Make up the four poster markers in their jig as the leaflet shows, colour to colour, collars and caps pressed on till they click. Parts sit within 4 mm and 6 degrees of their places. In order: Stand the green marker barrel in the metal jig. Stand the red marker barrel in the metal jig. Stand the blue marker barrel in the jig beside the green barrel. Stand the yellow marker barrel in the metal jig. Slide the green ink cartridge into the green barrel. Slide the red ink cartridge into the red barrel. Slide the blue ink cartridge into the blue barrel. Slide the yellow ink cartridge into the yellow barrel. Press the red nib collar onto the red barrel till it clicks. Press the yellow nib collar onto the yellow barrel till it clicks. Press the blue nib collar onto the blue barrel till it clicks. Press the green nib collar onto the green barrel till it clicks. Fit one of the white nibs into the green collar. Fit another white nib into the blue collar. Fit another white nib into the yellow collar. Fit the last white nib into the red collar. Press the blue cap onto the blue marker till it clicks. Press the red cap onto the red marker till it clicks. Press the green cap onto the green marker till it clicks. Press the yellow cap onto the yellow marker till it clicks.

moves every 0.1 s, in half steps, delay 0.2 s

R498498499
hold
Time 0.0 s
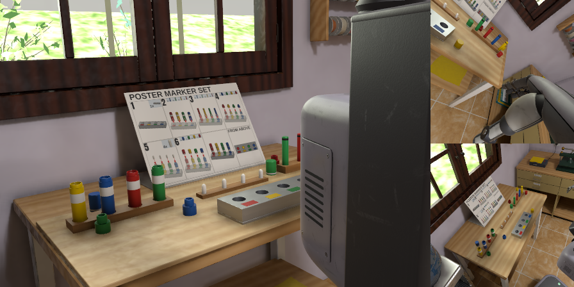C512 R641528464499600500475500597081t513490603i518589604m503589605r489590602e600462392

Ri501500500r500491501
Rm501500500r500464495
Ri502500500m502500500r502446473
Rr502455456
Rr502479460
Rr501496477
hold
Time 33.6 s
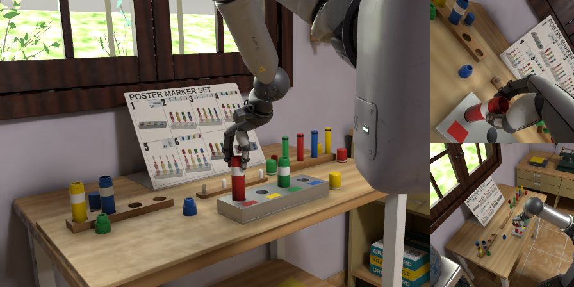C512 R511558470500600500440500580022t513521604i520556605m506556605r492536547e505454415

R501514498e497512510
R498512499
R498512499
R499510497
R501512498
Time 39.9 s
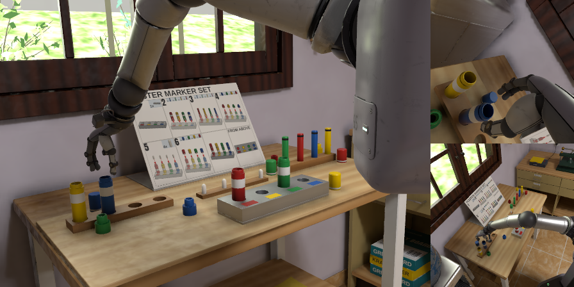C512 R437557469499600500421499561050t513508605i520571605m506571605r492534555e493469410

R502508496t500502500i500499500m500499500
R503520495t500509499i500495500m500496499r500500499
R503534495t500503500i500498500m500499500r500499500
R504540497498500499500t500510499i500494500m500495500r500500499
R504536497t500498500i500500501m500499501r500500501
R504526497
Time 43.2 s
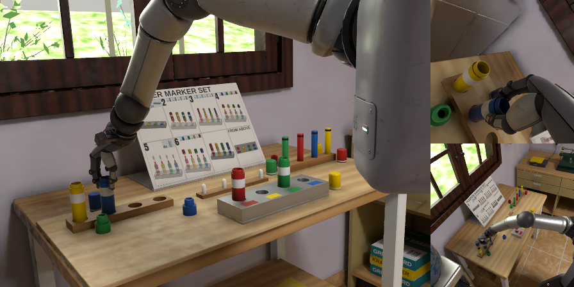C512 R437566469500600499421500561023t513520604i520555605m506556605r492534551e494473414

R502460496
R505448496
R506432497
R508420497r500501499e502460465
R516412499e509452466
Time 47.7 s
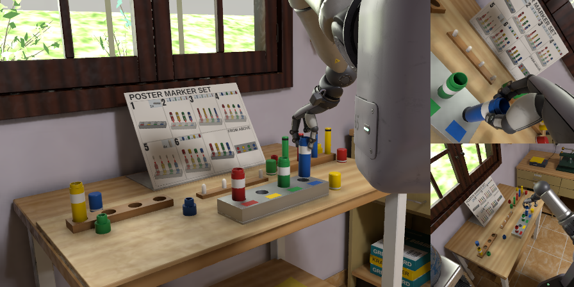C512 R554555500499600500441500580022t513520604i520554605m506555605r492536547e538458443

hold
hold
hold
R496498498
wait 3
R499500497
R498504499501500498500
R496508498500500496500
R496512500
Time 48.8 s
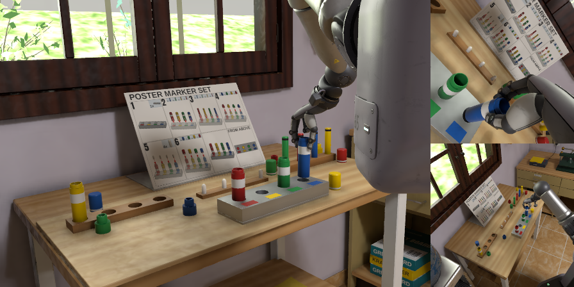C512 R553555500499600500441500580022t513520604i520554605m506555605r492536547e538458443

R495512497
R496512498
R497512496
R499512497
R498512499
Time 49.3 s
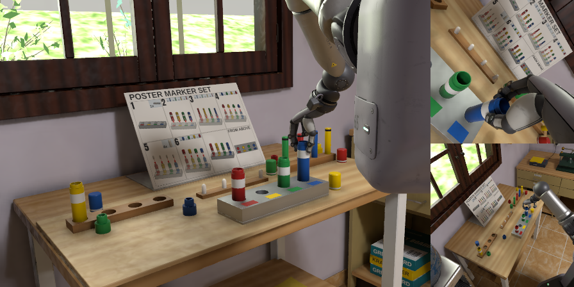C512 R553557500501600500441501580022t513520604i520554605m506555605r492536547e538459443

R498512499
R498512499
R498510499
R498510499
R499510497
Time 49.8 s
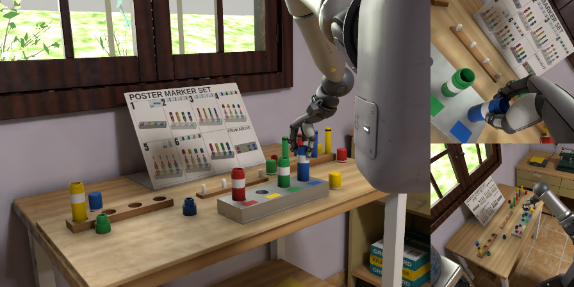C512 R553560501501600500441501580022t513520604i520554605m506555605r492536547e538461445

R499510497
R498510499
R498510499
R498510499
R498512499
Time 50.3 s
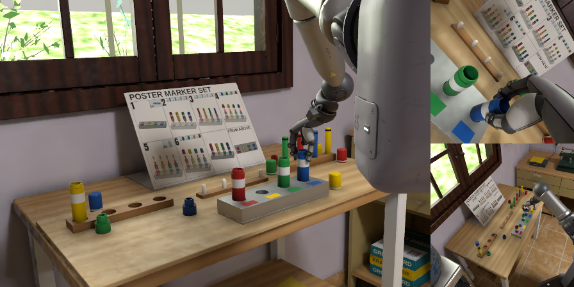C512 R553563501501600500441501580022t513520604i520554605m506555605r492536547e539462446

hold
R499498497t501520494i498492498m499491497
hold
R500498500
hold
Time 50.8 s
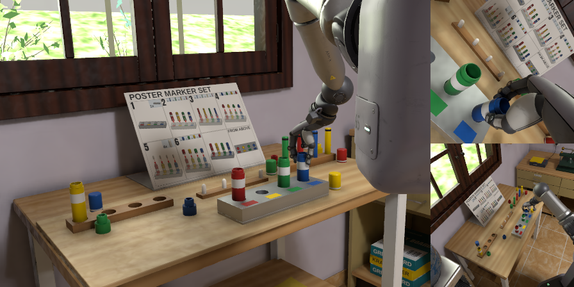C512 R552564501501600500441501580022t513520604i520554605m506555605r492536547e540463446

hold
hold
Rt501519494
Rt500509498i500496499m500495499
Rt500499500i500501500m500501500
Rt500498500i500502500m500502500
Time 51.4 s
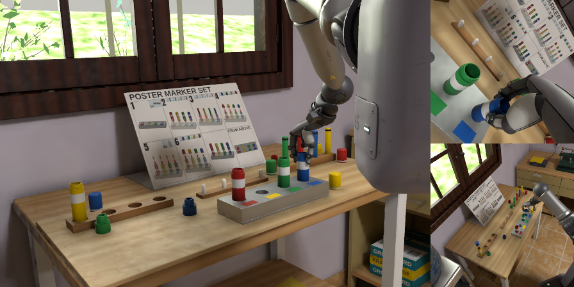C512 R553564501501600500441501580022t513521604i519555605m505555605r492536547e540463446

Rt500498500i500503500m500503500
Rt500497500i500504500m500504500
Rt500492500i500509500m500509500r500499502
Rt500490500i500512500m500511499r500499504
Rt500493500r500499504
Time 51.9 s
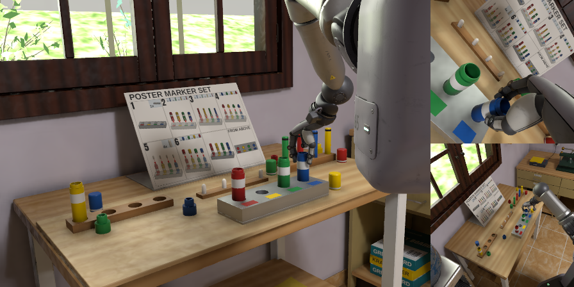C512 R553564501501600500441501580028t512518604i520558605m505559606r492536547e540463446

Rr500499505
Rr500499505
hold
hold
hold
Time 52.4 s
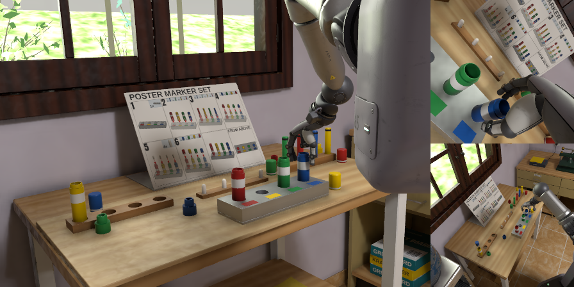C512 R553564501501600500441501580048t512509604i520570605m505570605r492534553e540463446

R499486497t500499500i500501500m500501500
R499472497
R499448497
R494432495
R472428490
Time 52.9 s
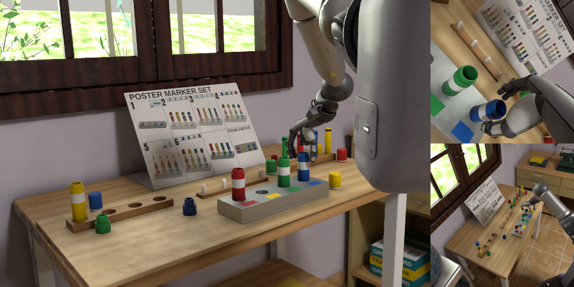C512 R553562501501600500441501580050t512508604i520570605m505570605r492534555e539462445

R444436482500498500500
R421458474500496500500
R407480467500492500500
R402496462500492500500
R400502463500490500500
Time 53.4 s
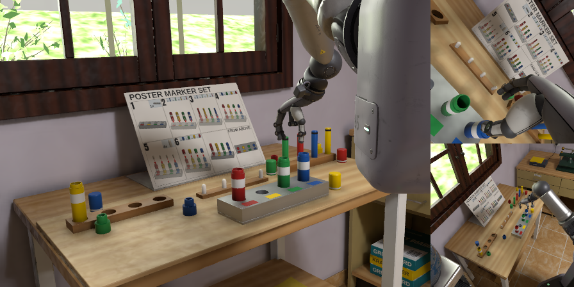C512 R543549498501600500440501580050t512508604i520570605m505571605r492534555e532453438

R399500465500490500500
R396498470499490502500
R394496469499492502500
R393498467499492502500
R397500464500492500500
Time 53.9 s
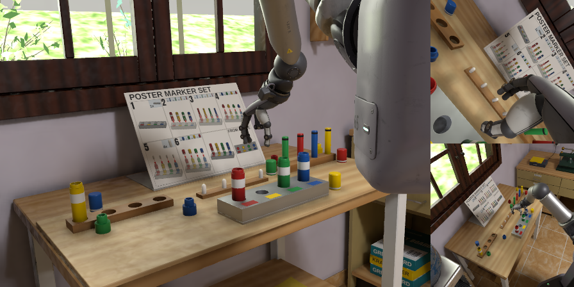C512 R521549491501600500434501575050t512508604i520570605m505571605r492534555e525449430

R400500466500490500500
R400500470500490500500
R398500474500490500500
R396498470499490502500
R396496466501492503500
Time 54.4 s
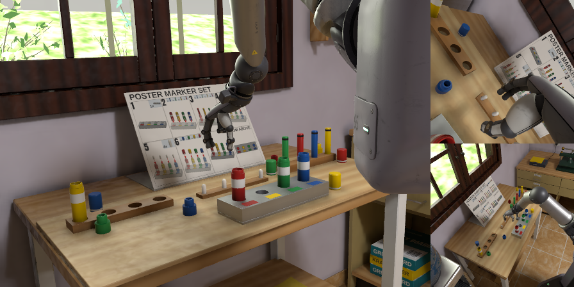C512 R501550484501600500430501571050t512508604i520570605m505571605r492534555e517448423

R396494461501492503500
R398494462502492501500
R398496462500490500500
R397496464500490500500
R398498467499490502500
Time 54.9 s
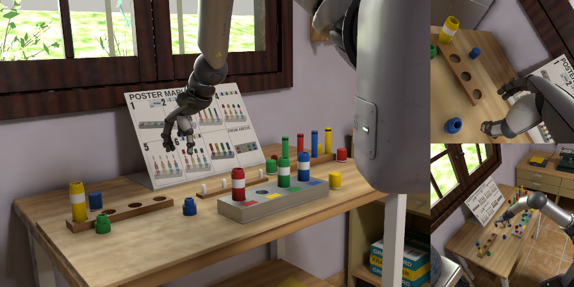C512 R478549477500600500425500566050t512508604i520570605m505571605r492534555e511449417

R401498469501492503500
R401498469501492503500
R400498466502490501500
R398498462500490500500
R397498460500492500500
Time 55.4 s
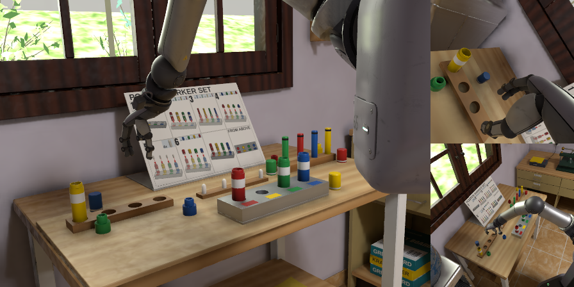C512 R454549469500600500420500561050t512508604i520570605m505571605r492534555e506452415

R399500461499494502500
R404500463499494502500
R415506469
R427514475
R450528483
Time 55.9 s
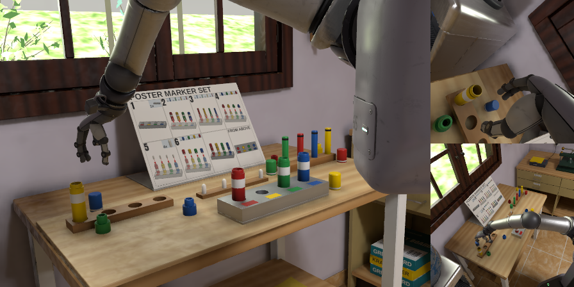C512 R435549462500600500417500556050t512508604i520570605m505571605r492534555e493463403

R472536490e484546496
R489534494
R497524496
R501512498
R501504498
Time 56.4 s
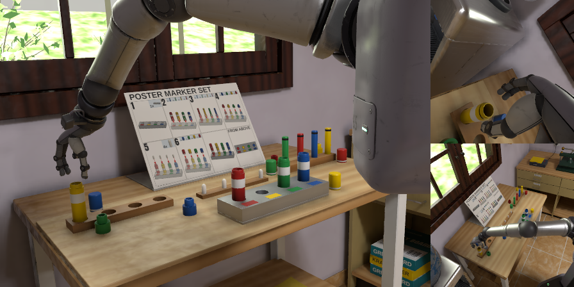C512 R424556459500600499417500555050t512508604i520570605m505571605r492534555e488475400

hold
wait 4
R505496498
hold
hold
hold
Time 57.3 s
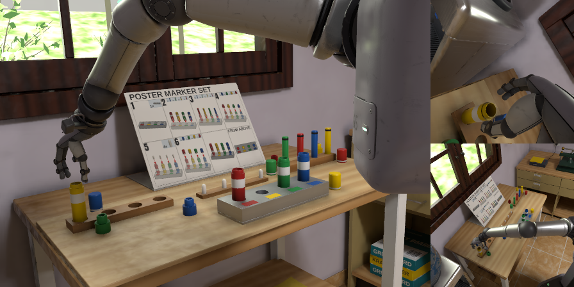C512 R424557459500600500417500555050t512508604i520570605m505571605r492534555e488476401

R501498498
hold
R501500498t500503500i500497500m500497500
R501510498t501506500m500498500
R500520500t500503500m500498500
R500532500t500507500i500497500m500497500
R501538498t500499500i500499500m500499500
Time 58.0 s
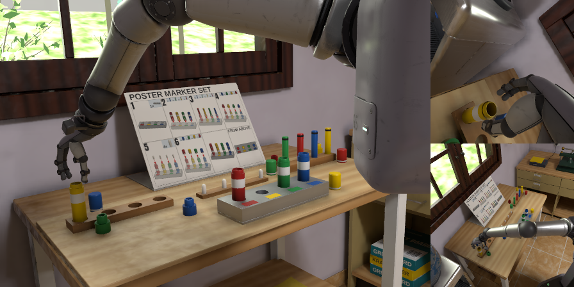C512 R424558459500600500417500555045t513511604i520568605m505569605r492534555e488476401

R502534496
R502526496i500501500
R503514499502500501500
hold
hold
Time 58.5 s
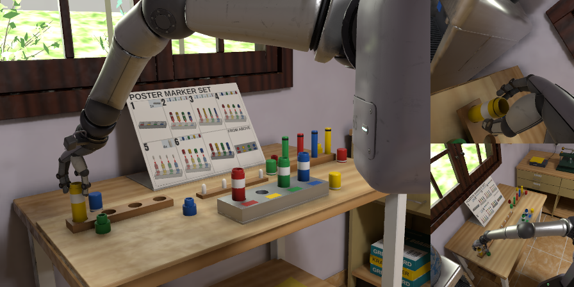C512 R424565459500600500417500555043t513512604i520567605m505567605r492534555e488480403

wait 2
Rt500505500i500495500m500495500
hold
Rt500505500i500495500
Rt500504500i500495500m500496500
Rt500504500i500495500m500496500
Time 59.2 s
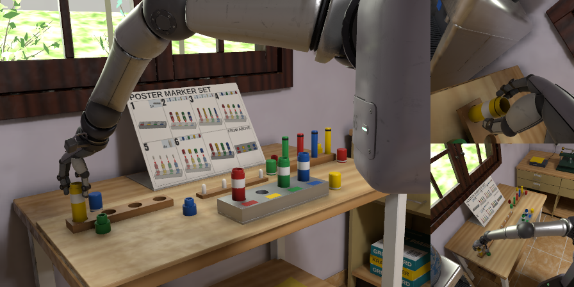C512 R424566459499600500417499555038t513514604i520564605m505564605r492534555e488481404

Rt500504500i500495500m500496500
Rt500504500i500495500m500496500
Rt500504500i500495500m500496500
Rt500499500i500499500m500496500
Rm500495500
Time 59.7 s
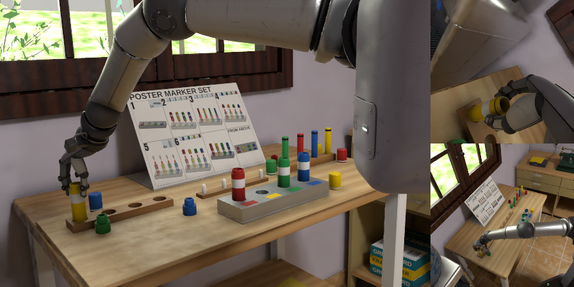C512 R424566459499600500417499555027t513518605i520558605m505559605r492534555e488481404

Rt500506499i500496499m500499500
Rt501516496i499492498m500497498r500500498
Rt501518496i499492498m500497498
Rt501516496m500495498r500500497
Ri499491498m500494498
